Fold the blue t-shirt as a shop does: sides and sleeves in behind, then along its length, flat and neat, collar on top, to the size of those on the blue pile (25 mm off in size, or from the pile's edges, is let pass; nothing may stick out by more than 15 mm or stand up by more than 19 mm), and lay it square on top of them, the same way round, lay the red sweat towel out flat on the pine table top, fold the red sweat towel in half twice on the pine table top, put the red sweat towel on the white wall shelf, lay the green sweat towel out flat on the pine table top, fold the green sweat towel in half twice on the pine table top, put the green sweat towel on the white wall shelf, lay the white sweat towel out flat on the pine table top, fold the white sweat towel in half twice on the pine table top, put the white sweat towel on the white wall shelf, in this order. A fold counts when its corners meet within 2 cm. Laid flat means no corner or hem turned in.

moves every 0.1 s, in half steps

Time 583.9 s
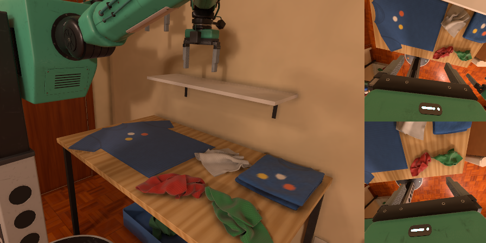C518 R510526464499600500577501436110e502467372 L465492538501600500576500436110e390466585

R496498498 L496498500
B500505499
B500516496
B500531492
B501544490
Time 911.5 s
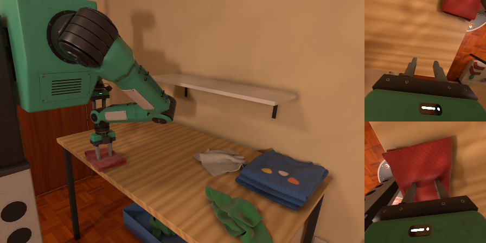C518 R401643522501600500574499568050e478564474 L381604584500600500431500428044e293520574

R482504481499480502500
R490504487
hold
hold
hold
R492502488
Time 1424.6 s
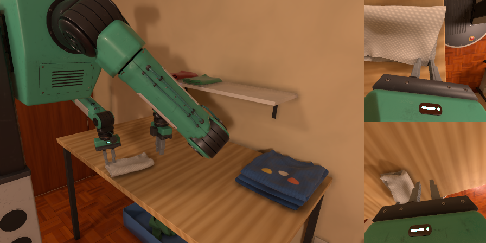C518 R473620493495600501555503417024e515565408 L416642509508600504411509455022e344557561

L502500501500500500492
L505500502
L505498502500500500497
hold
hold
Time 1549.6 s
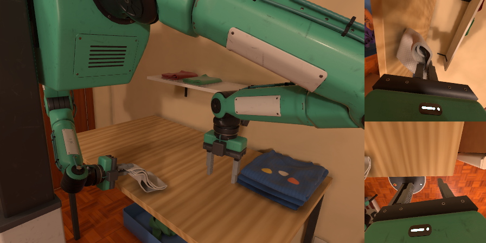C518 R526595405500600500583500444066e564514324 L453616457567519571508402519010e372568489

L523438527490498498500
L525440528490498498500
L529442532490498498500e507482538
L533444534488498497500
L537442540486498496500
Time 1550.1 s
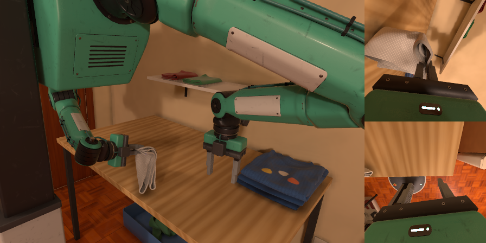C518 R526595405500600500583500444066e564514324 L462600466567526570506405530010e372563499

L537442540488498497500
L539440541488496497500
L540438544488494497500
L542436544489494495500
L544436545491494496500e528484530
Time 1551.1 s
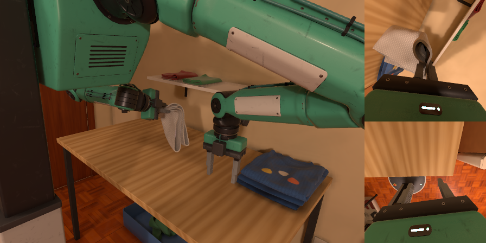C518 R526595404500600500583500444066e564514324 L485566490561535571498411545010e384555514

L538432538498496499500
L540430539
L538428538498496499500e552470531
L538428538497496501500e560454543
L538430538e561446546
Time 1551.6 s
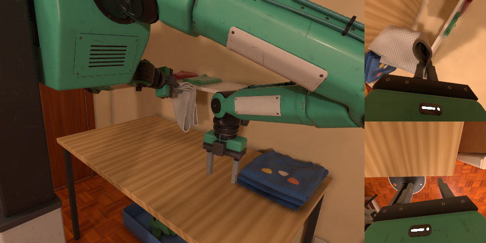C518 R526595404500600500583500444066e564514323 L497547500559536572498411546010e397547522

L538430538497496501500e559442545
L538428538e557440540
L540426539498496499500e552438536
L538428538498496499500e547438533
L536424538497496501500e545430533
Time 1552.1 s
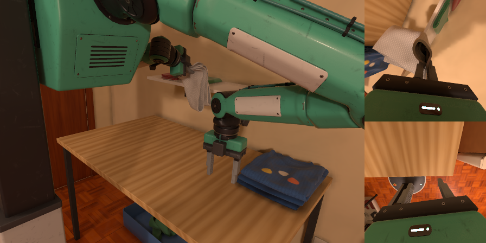C518 R526595404500600500583500444066e564514323 L508528511556538574497412547010e412531533

L538420538497496501500e547408538
L538418538497494501500e544386543
L535418539497494501500e541378535
L537424540496494500500e532386527
L540438539496496500500e526400516
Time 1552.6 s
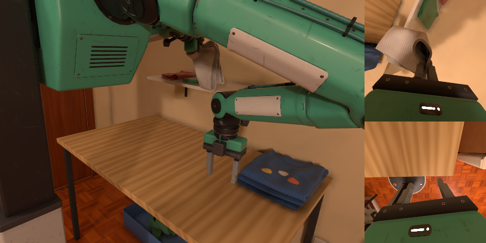C518 R526595404500600500583500444066e564514323 L520507522552540576496413549010e423502542

L544456543497496501500e519412511
L548470549498494499500e520418504
L553480554498494499500e522422499
L558484558498494499500e526416496
L562488562498494499500e532420486
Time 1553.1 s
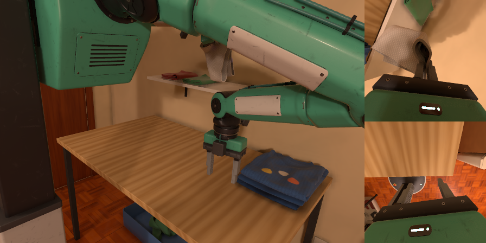C518 R526595405500600500583500444066e564514323 L535500536547541578494413549010e430478543

L564490563499494497500e531452485
L563490565501494498500
L562492564500494500500
L559498559498496499500
L557498555501496498500
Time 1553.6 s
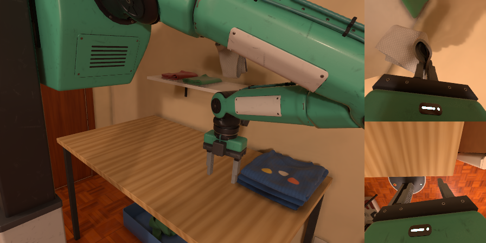C518 R526595405500600500583500444066e564514323 L554499553542542581491413549010e440471537

L552500551501496498500
L547502547501496498500
L545504546501496498500
L544506545501496498500
L543508543501496498500
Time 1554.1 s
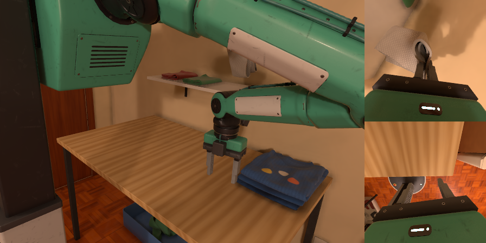C518 R526595404500600500583500444066e564514323 L568500567539541583488413548010e452473530

L540510539501496498500
L530510531500496500500
L520510520
L507506509
hold
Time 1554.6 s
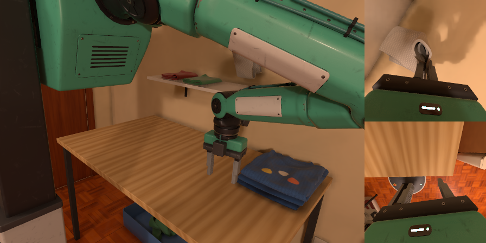C518 R526595404500600500583500444066e564514323 L575502573537541584488413548010e461476522

hold
hold
hold
hold
L497498497
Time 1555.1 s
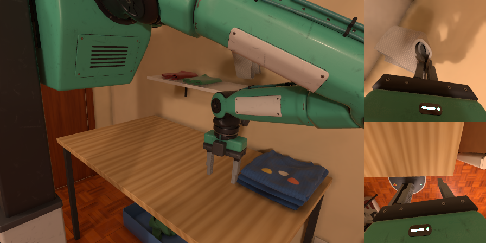C518 R526595404500600500583500444066e564514323 L575502573537541583488413548010e461476522

L495498498501498498500
hold
hold
hold
hold
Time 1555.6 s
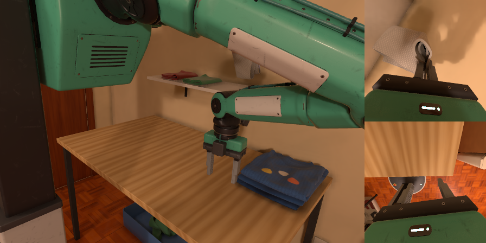C518 R526595404500600500583500444066e564514323 L574502573536541584487413548010e461476522

hold
hold
hold
hold
hold
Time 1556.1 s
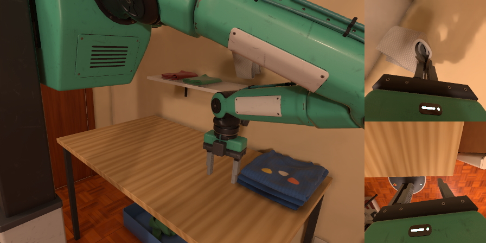C518 R526595404500600500583500444066e564514323 L575502573536541584487413548010e461476522

hold
hold
hold
hold
hold
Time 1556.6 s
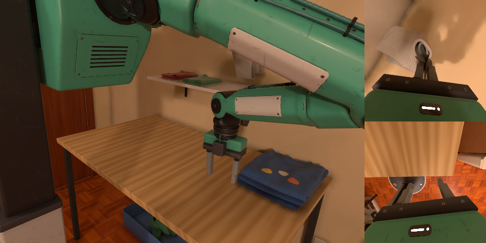C518 R526595404500600500583500444066e564514323 L575502573536541584487413548010e461476522

hold
hold
hold
hold
hold
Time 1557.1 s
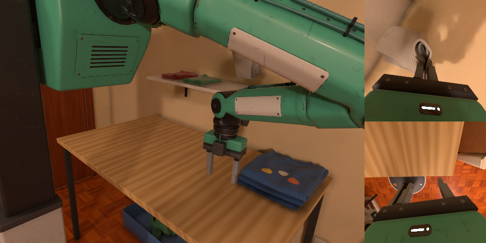C518 R526595404500600500583500444066e564514323 L575502573536541584487413548010e461476522

hold
hold
hold
hold
hold
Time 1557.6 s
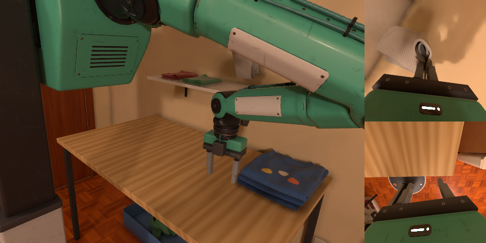C518 R526595404500600500583500444066e564514323 L575502573536541584487413548010e461476522

hold
hold
hold
hold
hold
hold
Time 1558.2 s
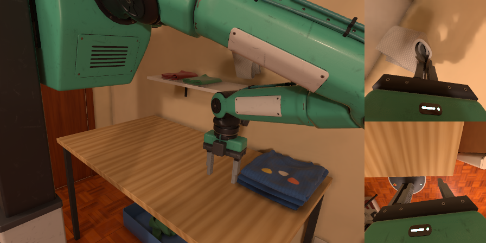C518 R526595404500600500583500444066e564514323 L575502573536541584487413548010e461476522

hold
hold
hold
hold
L497502501500502500500
L500506504501502503500
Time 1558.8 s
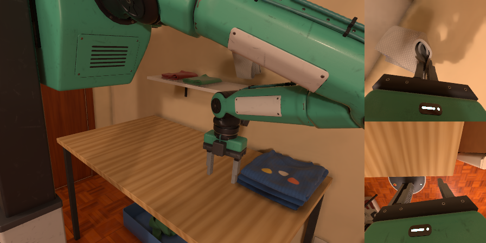C518 R526595404500600500583500444066e564514323 L575502573537541584488413548010e461476522

L502512510502504505500
Re501500503 L506516511502506505500e516500483
L508520512502506505500e520490478
L506516511504506506500e523484477
L506516511504506506500e523480473
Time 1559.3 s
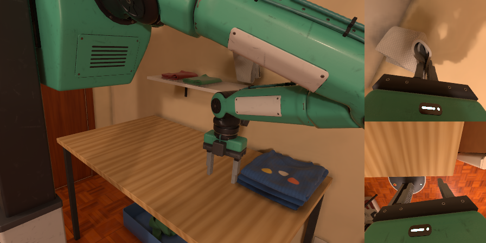C518 R526595405500600500583500444066e564514323 L578508576538541583495411546010e464474518

L503514512504506506500e527484473
L503510508502504505500e524490471
L499506506500504504500e520496478
L498500504e513500484
hold
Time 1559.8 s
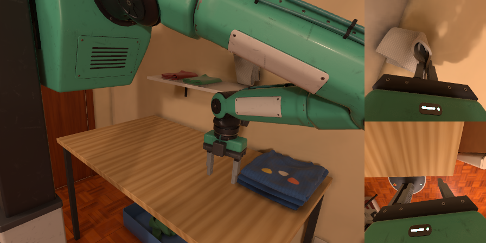C518 R526595404500600500583500444066e564514323 L580511578540541582501410544010e468470514

hold
hold
L495498498502500501500
hold
hold
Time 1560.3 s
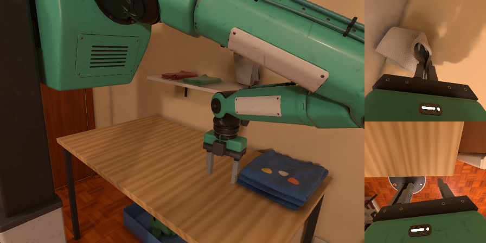C518 R526595404500600500583500444066e564514323 L580511578540540582501410544010e468470514

hold
hold
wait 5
L489502495501502503500
L483508488503504503500
L475510483503508503500
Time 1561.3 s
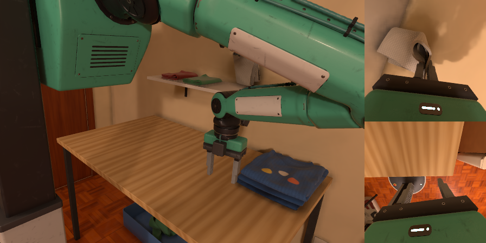C518 R526595404500600500583500444066e564514323 L578512577540540582503410543010e466469515

L469512476505510504500
L466512474505508502500
L466512474505508502500
L467508475507508503500
L467508475507508505500
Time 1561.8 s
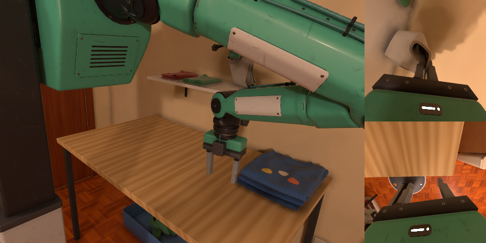C518 R526595404500600500583500444066e564514323 L571516570546537581508408537010e457463523

L466510474505508502500
L467512475505508502500
L468516477506508501500
L469516476506508501500
L468520477506508501500
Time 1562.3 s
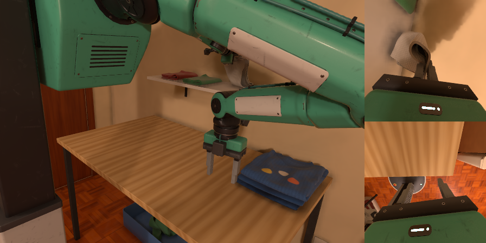C518 R526595404500600500583500444066e564514323 L563520564552533579512406532010e451460528

L472520479506506501500
L471522481506506501500
L474524480506508501500
L473526482506508501500
L475528483507508499500
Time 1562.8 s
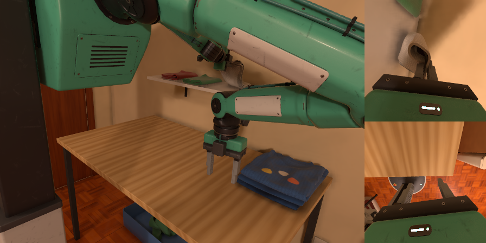C518 R526595404500600500583500444066e564514323 L556527558557529577514404526010e447461532

L477530483507508499500e496512505
L476532485506508501500
L478530486506508501500
L480532487504508500500e490538513
L481534489505508498500e481548518
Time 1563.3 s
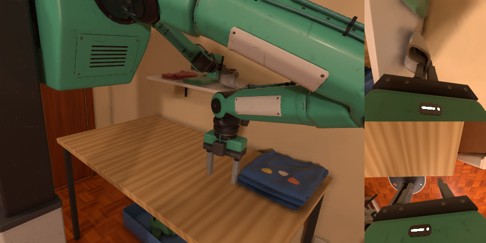C518 R526595404500600500583500444066e564514323 L551535554562525574515403520010e444466534

L480536491505508498500e485542513
L482536490505508498500e495536507
L486534492505508498500e498534504
L488538493505508498500e492546508
L489538495503506497500e483554510
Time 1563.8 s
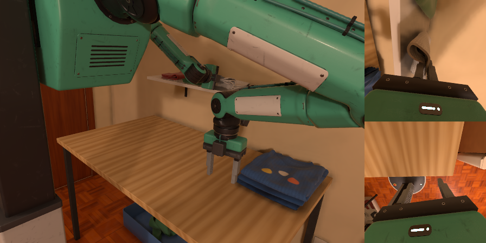C518 R526595404500600500583500444066e564514323 L547546552568521570515402515010e441476537

L490530498503506497500e489544506
L491520500
L495510498
hold
L498498499
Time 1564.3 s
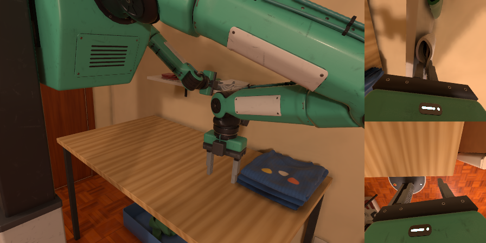C518 R526595405500600500583500444066e564514323 L546551552570519569514402513010e439482538

hold
hold
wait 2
L495496502
hold
L497498501
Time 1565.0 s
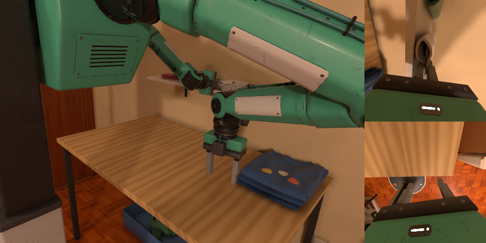C518 R526595404500600500583500444066e564514323 L546551552570519569514402513010e439482538

hold
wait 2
L496494500499502502500
L496488500497502503500
L494482499496504505500
L494480499495504507500
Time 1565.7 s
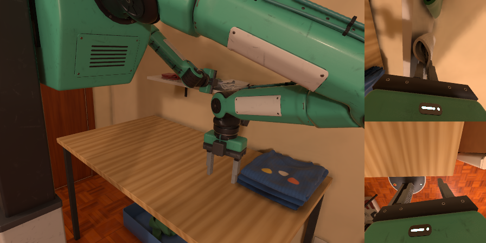C518 R526595404500600500583500444066e564514323 L546549552571522567516403515010e438479539

L494482499492504508500
L492484499492504508500
L490490498495506507500
L488494497496508505500
L486496496499510502500
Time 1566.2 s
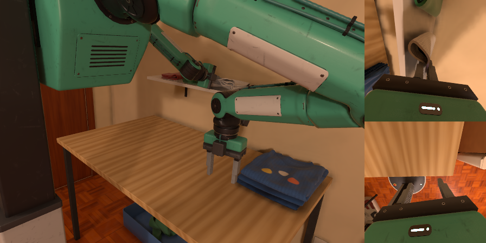C518 R526595404500600500583500444066e564514323 L544546551572530562522405520010e434473541

L485496495500510500500
L485496494503510499500
L487498494503508497500
L490502493504506495500
L492508494505504493500
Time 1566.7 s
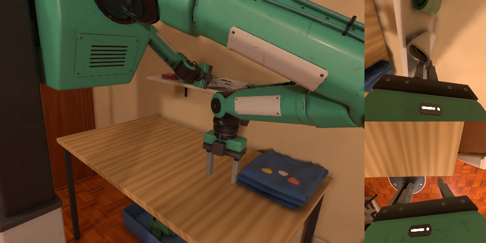C518 R526595404500600500583500444066e564514323 L542546550578527557522404516010e429474543

L491514496508502492500
L493516497508502492500
L495514498505502493500
L495510498504502495500
L496504498
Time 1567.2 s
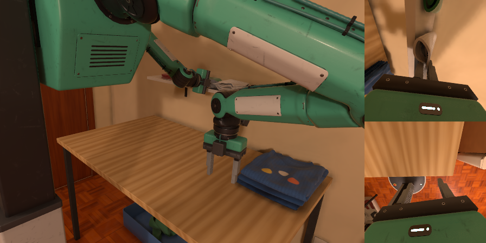C518 R526595405500600500583500444066e564514323 L541550549580520556516402512010e429480543

hold
hold
hold
L496498498501500498500
R498492504501496498492
R500482509502488496500
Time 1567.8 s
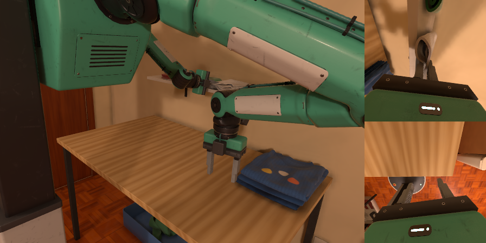C518 R526594405501600501584500446058e564514324 L541551549580519557515402511010e429481543

R503470519502480495500
R505458528505470493492
R509452534505464493500
R510450537504464491492
R508450541504464491500
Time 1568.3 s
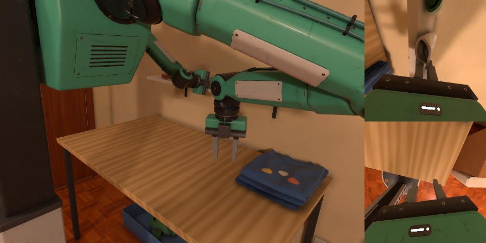C518 R529583414506600506596495473042e567512328 L541551549580519557515402511010e429481543

R510450542506464492492
R512450542506464492500
R513452545506464492492
R512452547506464492500
R514452548504464491492
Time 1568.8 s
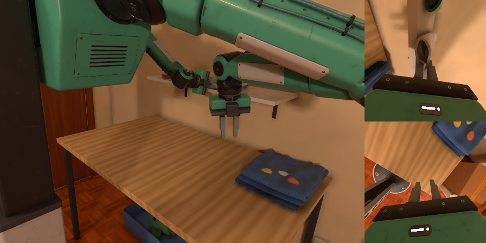C518 R533570426511598514599488507018e571509335 L541551549580519557515402511010e429481543

R514452548504464491500
R515450550503464488492
R517448551502466486500e519478546
R520446554503466484496e518478549
R523444558503466484500
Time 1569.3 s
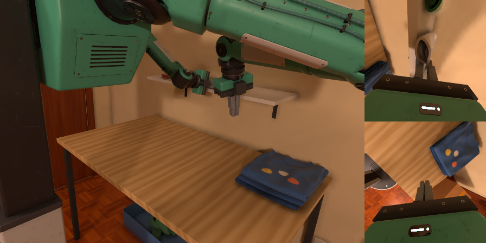C518 R539556440517596521589476539002e575505346 L541551549580519557515402511010e429481543

R522442560503466484497
R524440561501466483500
R523442562501466483500
R524446565503466484500
R526450566503466484500
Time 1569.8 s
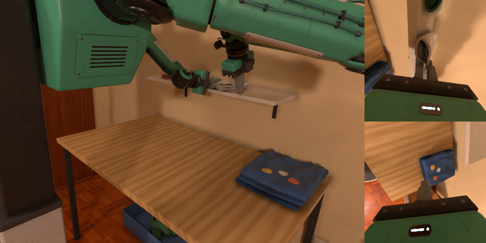C518 R546541458523593529567463564000e578499359 L541551549580519557515402511010e429481543

R526458566503466484500
R523462567504466482500
R523470567504466482500
R524480565501466483500e502484536
R524486565499468482500e500480546
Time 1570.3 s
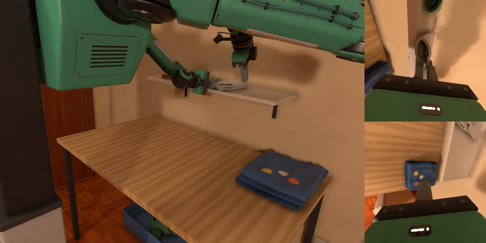C518 R554534476526588539536454581000e579494370 L541551549580519557515402511010e429481543

R524490565496470479500e498486549
R524492569495470476500 L496498498
R524492569496470479500 L495498498e500510500
R522494569496470479500 Le490520502
R523494571494470478500 L495496496e488524503
